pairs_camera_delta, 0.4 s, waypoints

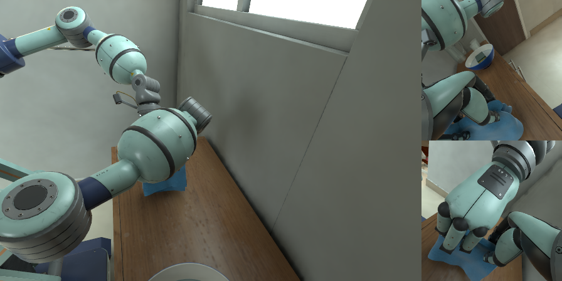R -110 49 667, -11 84 54, -37 -53 76, 11, tips 15 30 125, 22 56 127, 4 55 126, -13 48 122. L -183 64 631, -12 84 54, -37 -54 76, 12, tips 14 -30 126, 22 -57 126, 4 -58 125, -13 -52 122. Camera 548, 11 -84 -53

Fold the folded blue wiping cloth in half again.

R: position x=+1 y=+2 z=-3 rotation rx=-6.6 ry=+0.7 rz=-2.5 grip=-11 thumb thumb_x=+0 thumb_y=+7 thumb_z=-1 index index_x=+0 index_y=-5 index_z=-1 middle middle_x=+0 middle_y=-2 middle_z=-1 ring ring_x=+0 ring_y=-1 ring_z=-1 | L: position x=+2 y=+2 z=-4 rotation rx=-6.8 ry=+0.9 rz=-2.9 grip=-12 thumb thumb_x=+1 thumb_y=-6 thumb_z=-1 index index_x=+0 index_y=+4 index_z=-1 middle middle_x=+0 middle_y=+1 middle_z=-1 ring ring_x=+1 ring_y=+1 ring_z=-1
